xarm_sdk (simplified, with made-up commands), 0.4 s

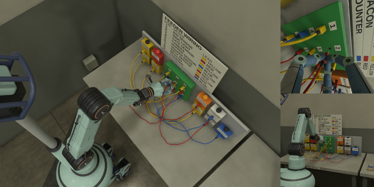R 608 -118 201, 88 -29 -37, 4 -74 67, 5, tips 0 -14 144, 3 1 141, -11 7 145. Base. Camera 96 -373 1343, 28 28 -92, 63 -78 -5
arm.set_servo_cartesian([607.6, -118.2, 200.8, 119.0, -40.2, 52.4])
arm.set_gripper_position(29)
arm.move_thumb(0.0, -14.4, 144.5)
arm.move_index(3.2, 1.4, 141.2)
arm.move_middle(-11.4, 7.0, 144.8)
base.move(0.0, 0.0, 0.0)

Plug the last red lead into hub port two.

arm.set_servo_cartesian([608.4, -118.6, 200.0, 119.0, -40.2, 52.4])
arm.set_gripper_position(0)
arm.move_thumb(-1.0, 3.3, 133.6)
arm.move_index(1.2, -0.6, 140.2)
arm.move_middle(5.6, -13.9, 128.9)
